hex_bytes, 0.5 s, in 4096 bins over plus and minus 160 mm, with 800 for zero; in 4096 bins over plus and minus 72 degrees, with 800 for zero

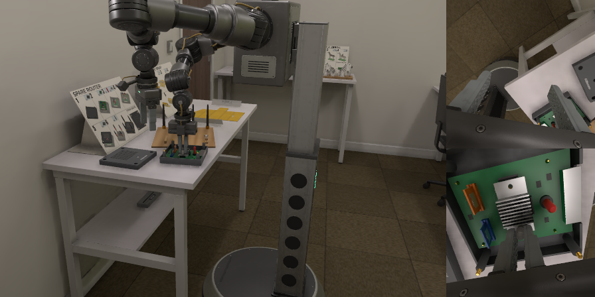R -152 548 1493, 0 100 0, 99 0 -12, 10. L -238 358 1220, -1 100 0, -48 0 88, 80. Base. Camera 596, 1 34 94, 100 -2 0

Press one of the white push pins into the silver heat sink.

7FB80385E800800800FF6800800800800800800461800800800
